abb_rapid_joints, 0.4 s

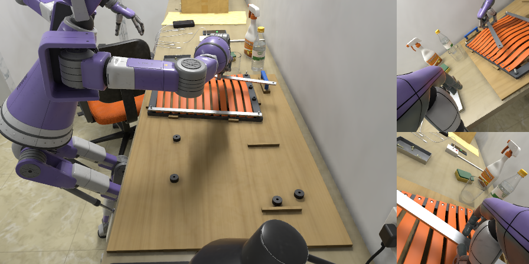R joints 113 21 -84 79 79 -54 4, 605 42 869, 0 0 -100, 58 81 0, 7, tips 18 31 107, 18 61 108, 6 45 63, -10 43 56. L joints 97 135 -66 132 121 -48 -24, 282 415 985, 0 0 -100, -95 30 0, 96, tips 15 12 123, 21 -106 124, 4 -106 125, -13 -107 122. Torso joints 349. Base. Camera 167 -1054 1479, 23 76 -61, 95 -31 -3
T_ROB_R: MoveAbsJ [112.6,21.2,-84.5,78.9,79.0,-53.5,3.8], vmax, fine, tool0;
T_ROB_R: g_MoveTo 7.2;
T_ROB_R: Set_thumb [17.7,30.8,107.0];
T_ROB_R: Set_index [18.1,61.3,108.1];
T_ROB_R: Set_middle [6.3,44.6,62.9];
T_ROB_R: Set_ring [-10.3,43.0,55.7];
T_ROB_L: MoveAbsJ [97.2,135.3,-65.9,132.4,120.8,-48.2,-23.8], vmax, fine, tool0;
T_ROB_L: g_MoveTo 96.0;
T_ROB_L: Set_thumb [15.1,12.0,123.1];
T_ROB_L: Set_index [21.1,-105.7,124.2];
T_ROB_L: Set_middle [4.0,-106.2,125.3];
T_ROB_L: Set_ring [-12.5,-106.9,121.6];
Set_torso [349.4];
Set_base [0.0,0.0,0.0];

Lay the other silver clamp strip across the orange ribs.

T_ROB_R: MoveAbsJ [111.7,9.1,-82.5,70.1,86.6,-55.5,-13.1], vmax, fine, tool0;
T_ROB_R: g_MoveTo 0.0;
T_ROB_R: Set_thumb [18.0,38.5,103.1];
T_ROB_R: Set_index [19.5,52.9,103.6];
T_ROB_L: MoveAbsJ [97.3,135.3,-65.8,132.5,120.9,-48.3,-23.8], vmax, fine, tool0;
Set_base [0.1,0.0,0.0];
